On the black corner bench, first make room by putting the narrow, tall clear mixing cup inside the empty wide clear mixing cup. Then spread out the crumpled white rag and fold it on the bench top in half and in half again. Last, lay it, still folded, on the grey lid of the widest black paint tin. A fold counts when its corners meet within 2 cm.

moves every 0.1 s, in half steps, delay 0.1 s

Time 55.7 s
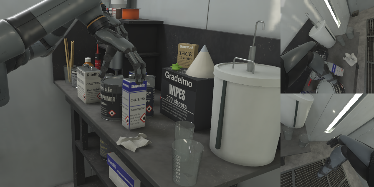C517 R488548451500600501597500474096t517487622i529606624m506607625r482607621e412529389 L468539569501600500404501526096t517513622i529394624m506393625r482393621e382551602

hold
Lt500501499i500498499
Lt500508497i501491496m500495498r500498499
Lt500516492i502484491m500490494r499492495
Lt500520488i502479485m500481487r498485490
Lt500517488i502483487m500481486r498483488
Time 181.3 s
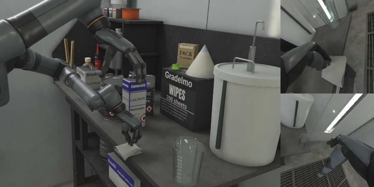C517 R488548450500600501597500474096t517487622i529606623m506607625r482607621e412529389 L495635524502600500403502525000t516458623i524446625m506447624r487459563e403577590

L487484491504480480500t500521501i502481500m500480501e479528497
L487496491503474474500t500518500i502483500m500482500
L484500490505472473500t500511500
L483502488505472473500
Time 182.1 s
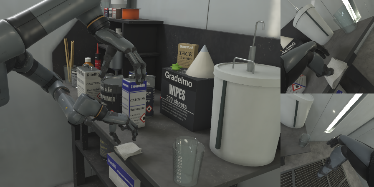C517 R488548450500600501597500474096t517487622i529606623m506607625r482607621e412529389 L489631520535593511407536492048t517485624i526421625m506421624r487460566e394592585

L482504486505472473500e497544461
L484506485505472473500
L485508487505474473500
L485508487506474475500
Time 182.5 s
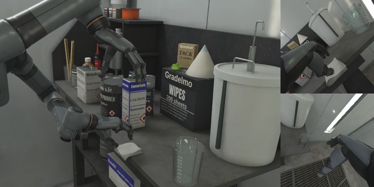C517 R488548450500600501597500474096t517487622i529606623m506607625r482607621e412529389 L486632517549584523420554475048t517485624i526421625m506421624r487460566e393602577

L488510488506474475500
L489512490505476473500
L489512490507480472500
L489518490512488470500
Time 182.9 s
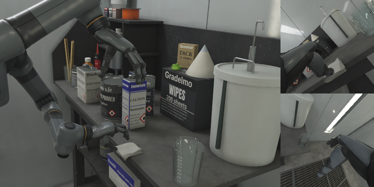C517 R488548450500600501597500474096t517487622i529606623m506607625r482607621e412529389 L484633516560572536438570464048t517485624i526421625m506421624r487460566e393610567

L489522490518496469500
L490526494520498468500
L494528496520500468500
L496530497520500468500
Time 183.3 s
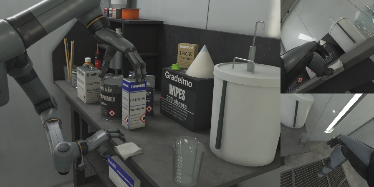C517 R488548450500600501597500474096t517487622i529606623m506607625r482607621e412529389 L482638514573551547458586472048t517485624i526421625m506421624r487460566e394613561

L496532497520500468500e504514467
L499530498518500469500e499518461
L504526503519500471500e497518457
L512522507515500480500e504510467
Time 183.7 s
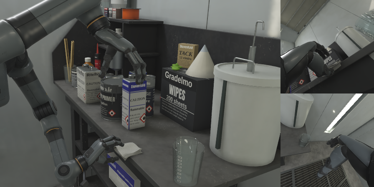C517 R488548450500600501597500474096t517487622i529606623m506607625r482607621e412529389 L482643514582524552480597486048t517485624i526421625m506421624r487460566e395616554

L522518514507500488500
L531508518504500494500
L533502518
L519500511
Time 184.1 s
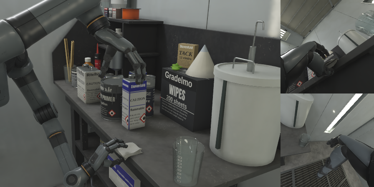C517 R488548450500600501597500474096t517487622i529606623m506607625r482607621e412529389 L487646517583513554489599493048t517485624i526421625m506421624r487460566e398617548

hold
L500498500
hold
hold
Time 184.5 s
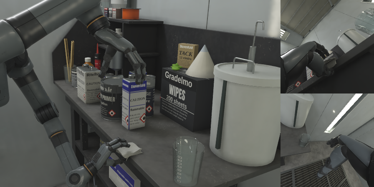C517 R488548450500600501597500474096t517487622i529606623m506607625r482607621e412529389 L488645518583514553489599492048t517486624i526421625m506421624r487460566e399617549

hold
L501500502t500493500i499505500m500505500
L501500502
L504500503i499505500m500505500
Lt500495500i499506500m500505500
Lt500495500i499506500m500505500
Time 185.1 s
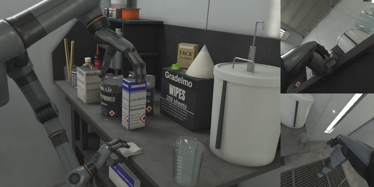C517 R488548450500600501597500474096t517487622i529606623m506607625r482607621e412529389 L489646518583514553488599492039t517481624i526426625m506426624r487460566e399617549

L501500502t501500500i499506500m500505500
L500500500i499506499m500505500
L498498501i499506499m500505500
L497498499i499506500m500505500
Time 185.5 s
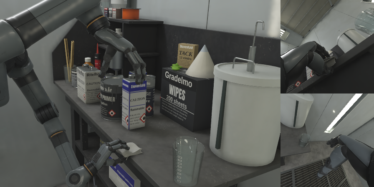C517 R488548450500600501597500474096t517487622i529606623m506607625r482607621e412529389 L488646518583514553488599492033t517481624i525433625m506432624r487460566e399617549

L496500497m500505500
L496500495i500504500m500505500
L494500496i499505500m500505500
Li500505500m500505500
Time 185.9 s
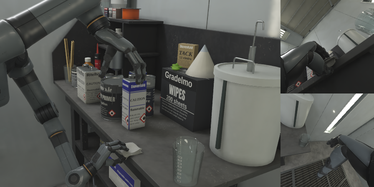C517 R488548450500600501597500474096t517487622i529606623m506607625r482607621e412529389 L488646518583514554488599492027t517481624i525439625m506438625r487460566e398617549

L497500499i500505500m500505500
L500500500i499506500m500505500
L503500501i499506500m500505500
Li499507500m500505500
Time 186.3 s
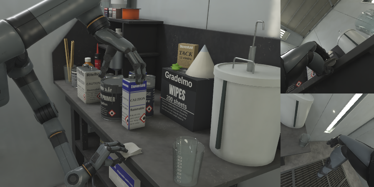C517 R488548450500600501597500474096t517487622i529606623m506607625r482607621e412529389 L487646517583514553488599492021t517482624i524445625m506444625r487460566e398617549

L504500503i499507499m500505500
Lm500506499
Lt500490499m500502499
L501500502t501482497i499507497m500504497r500500498
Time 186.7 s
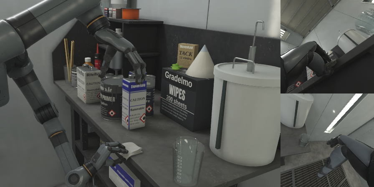C517 R488548450500600501597500474096t517487622i529606623m506607625r482607621e412529389 L488645518583514553489599492018t517484624i524449625m506449625r487460566e398617549

Lt501475495i499511496m500507495r500500497
Lt502476494i499512495m500509495
Li499512495r500500497
Lt501485496m500509496r500500497
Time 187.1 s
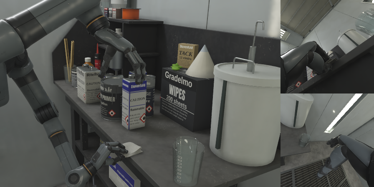C517 R488548450500600501597500474096t517487622i529606623m506607625r482607621e412529389 L488645518583513553489599492003t517469622i524451625m506450624r487460564e398617549

Lm500509496
L507492505495500509500t501484496m500510496r500500497
L515470513487502519500t501484495m500511495
L521450521482502528500r500499497
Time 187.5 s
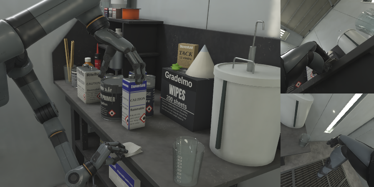C517 R488548450500600501597500474096t517487622i529606623m506607625r482607621e412529389 L488644518583516553486599491002t517469623i524451624m506451624r487460561e398616550

L529440528483502530500t502481494m500510495
L533436533481502529500r500499498
R504502503 L525442524480502532500r500499499
L522438518482502531500r500499499
